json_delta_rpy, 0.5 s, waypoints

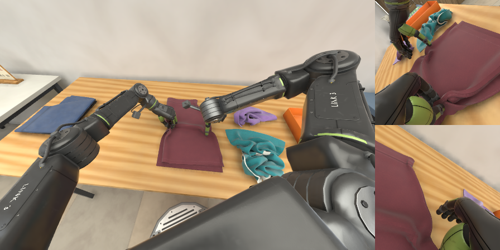R 411 -281 56, -1 -1 -100, 66 -75 0, 84, tips 15 -3 125, 21 96 125, 4 96 126, -13 97 122, -27 95 107. L 511 -97 23, -1 -4 -100, 47 88 -4, 0, tips 17 -45 122, 16 -60 126, 4 -53 124, -13 -50 122, -28 -52 109. Base. Head -22 50. Camera 94 -31 528, 59 -24 -77, -38 -93 0

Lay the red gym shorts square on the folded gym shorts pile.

{"right": {"position": {"x": 4.6, "y": 7.5, "z": 11.1}, "rotation": {"roll": 0.1, "pitch": -0.4, "yaw": 20.3}, "grip": 0.99, "thumb": {"thumb_x": 0.4, "thumb_y": -9.4, "thumb_z": -1.4}, "index": {"index_x": 0.0, "index_y": 9.2, "index_z": -1.0}, "middle": {"middle_x": 0.0, "middle_y": 10.8, "middle_z": -0.1}, "ring": {"ring_x": 0.0, "ring_y": 9.7, "ring_z": 0.1}, "little": {"little_x": -1.2, "little_y": 9.6, "little_z": -4.7}}, "left": {"position": {"x": 0.1, "y": -0.1, "z": -0.3}, "thumb": {"thumb_x": 1.8, "thumb_y": -25.4, "thumb_z": -13.7}, "index": {"index_x": 3.4, "index_y": 21.3, "index_z": -8.6}, "middle": {"middle_x": 0.3, "middle_y": 5.6, "middle_z": -3.4}, "ring": {"ring_x": 0.0, "ring_y": 0.1, "ring_z": 0.0}, "little": {"little_x": 0.1, "little_y": 0.0, "little_z": 0.0}}, "base": {"forward": 0.0, "left": -0.1, "turn_left": 0.0}}
